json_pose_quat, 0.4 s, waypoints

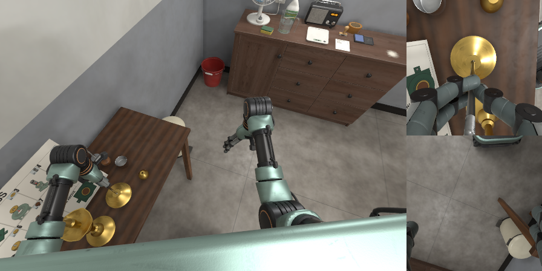R 482 -207 1017, 0 0 -100, 0 100 0, 126, tips 0 -75 146, 12 74 147, -12 74 147. L 406 364 955, 0 1 -100, -60 -80 0, 0, tips 0 7 145, 12 -2 144, -12 -8 147. Base. Camera 122 -5 1693, 53 -5 -84, -10 -100 0
{"right": {"position": [0.482, -0.207, 1.017], "rotation": [0.001, 0.000, -1.000, 0.001], "gripper": 0.126, "thumb": [0.000, -0.075, 0.146], "index": [0.012, 0.074, 0.147], "middle": [-0.012, 0.074, 0.147]}, "left": {"position": [0.406, 0.364, 0.955], "rotation": [0.003, -0.949, 0.316, 0.003], "gripper": 0.000, "thumb": [0.000, 0.007, 0.145], "index": [0.012, -0.002, 0.144], "middle": [-0.012, -0.008, 0.147]}, "base": [0.000, 0.000, 0.000]}

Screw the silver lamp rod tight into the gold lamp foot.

{"right": {"rotation": [0.000, 0.000, -1.000, 0.000]}, "left": {"position": [0.403, 0.362, 0.955], "rotation": [0.000, -0.699, 0.715, 0.002], "thumb": [0.000, -0.002, 0.140], "index": [0.012, 0.001, 0.143], "middle": [-0.012, 0.003, 0.143]}, "base": [0.000, 0.000, -0.001]}
